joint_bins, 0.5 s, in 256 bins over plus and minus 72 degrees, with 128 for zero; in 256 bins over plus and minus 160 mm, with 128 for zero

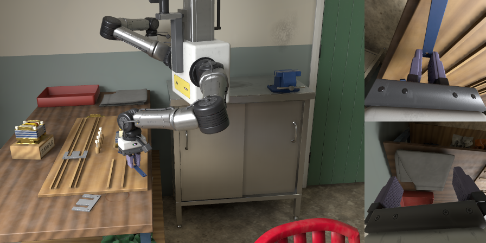R joints 115 29 69 119 67 86 29, 48 -623 283, 0 0 -100, 0 100 0, 94. L joints 79 70 -95 122 78 -80 -28, 410 336 52, 0 0 -100, 99 14 0, 15. Torso joints 305. Base. Camera 682 1652 703, -32 -88 -35, -94 35 -2

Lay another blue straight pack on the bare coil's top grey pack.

128 128 128 128 128 128 128 255 131 102 133 129 131 119 202 0 128 128 128 128
